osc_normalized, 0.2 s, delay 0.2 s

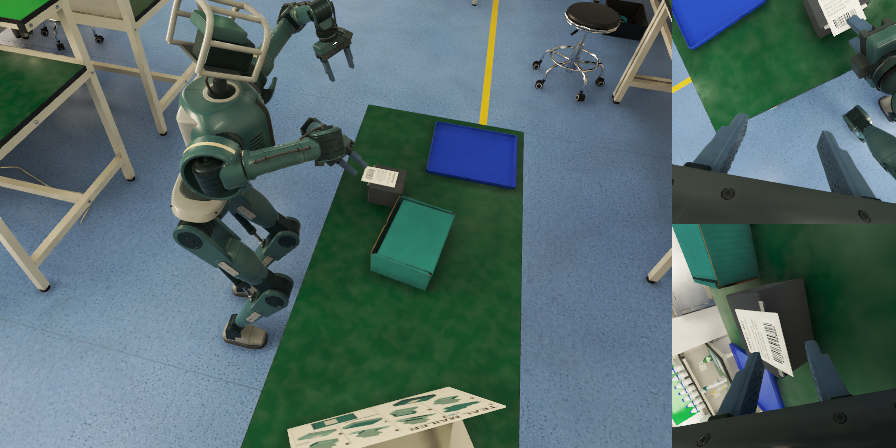R 429 91 92, 78 -14 -61, -60 11 -79, 43. L 346 280 341, 34 0 -94, -72 -64 -26, 70. Base. Camera 425 -1138 1215, -4 65 -76, 100 8 3

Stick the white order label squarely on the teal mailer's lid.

[0.035, -0.006, 0.003, -0.003, -0.002, -0.003, 1.00, 0.000, 0.000, 0.000, 0.000, 0.000, 0.000, -0.28, 0.000, 0.000, 0.000]
